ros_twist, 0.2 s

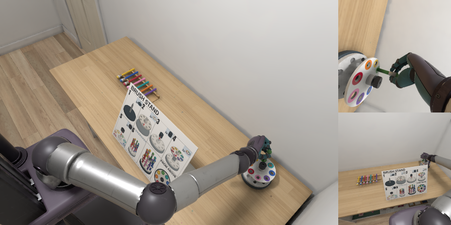R 723 -367 971, 62 -55 -56, 66 75 0, 11, tips 14 33 124, 23 58 125, 5 59 125, -10 43 56, -22 42 51. Base. Camera 114 -480 1836, 39 48 -79, 78 -63 0

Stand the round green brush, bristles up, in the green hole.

twist: {linear: {x: 0.000, y: 0.000, z: 0.003}, angular: {x: 0.00, y: 0.00, z: 0.00}}
gripper: {position: 0.000}
thumb: {thumb_x: -0.002, thumb_y: -0.060, thumb_z: 0.020}
index: {index_x: 0.006, index_y: 0.025, index_z: 0.009}
middle: {middle_x: -0.002, middle_y: 0.027, middle_z: 0.014}
ring: {ring_x: 0.000, ring_y: 0.000, ring_z: 0.000}
little: {little_x: 0.000, little_y: 0.000, little_z: 0.000}
cmd_vel: {linear: {x: 0.000, y: 0.000}, angular: {z: 0.00}}
